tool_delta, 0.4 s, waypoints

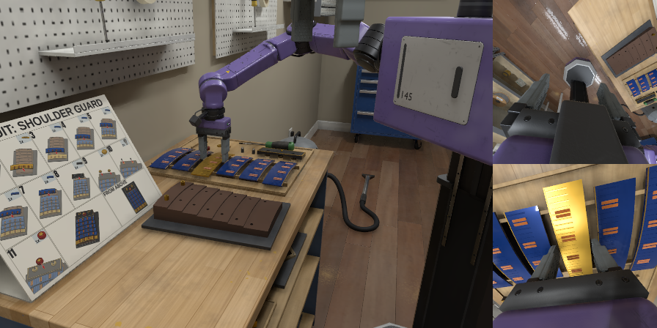R -97 420 1153, 0 100 1, -94 0 35, 62. L 95 27 522, 0 100 0, -36 0 93, 94. Base. Camera 462, 0 36 93, 100 -1 0

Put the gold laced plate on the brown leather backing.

R500499506500501500500 L500500500 B500500500
